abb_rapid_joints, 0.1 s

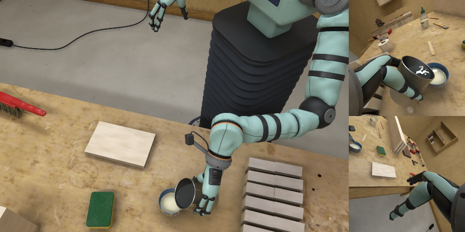R joints 121 39 -94 115 -126 88 -101, 405 15 312, 0 0 -100, 100 0 0, 81, tips 13 -10 103, 18 89 104, 3 90 105. L joints 25 36 -9 89 35 -95 113, 555 411 77, 33 -15 -93, -43 -90 0, 71, tips 12 5 105, 18 -79 106, 3 -79 106. Torso joints 373. Camera 727 593 806, -28 -49 -82, -87 50 0
T_ROB_R: MoveAbsJ [121.2,39.2,-93.9,115.2,-126.5,87.5,-100.9], vmax, fine, tool0;
T_ROB_R: g_MoveTo 80.6;
T_ROB_R: Set_thumb [12.6,-10.3,103.3];
T_ROB_R: Set_index [17.8,89.0,104.3];
T_ROB_R: Set_middle [3.4,89.6,105.3];
T_ROB_L: MoveAbsJ [24.5,36.5,-8.8,88.7,35.5,-94.6,113.0], vmax, fine, tool0;
T_ROB_L: g_MoveTo 71.2;
T_ROB_L: Set_thumb [12.5,5.1,104.7];
T_ROB_L: Set_index [17.8,-78.8,106.3];
T_ROB_L: Set_middle [3.3,-78.6,106.2];
Set_torso [372.6];

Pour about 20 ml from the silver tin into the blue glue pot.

T_ROB_R: MoveAbsJ [121.2,39.2,-93.9,115.3,-126.5,87.5,-100.9], vmax, fine, tool0;
T_ROB_L: MoveAbsJ [24.5,36.5,-8.8,88.8,35.6,-94.9,113.1], vmax, fine, tool0;
T_ROB_L: g_MoveTo 56.1;
T_ROB_L: Set_thumb [12.7,-18.9,107.0];
T_ROB_L: Set_index [17.3,-58.7,106.8];
T_ROB_L: Set_middle [3.9,-67.8,105.1];
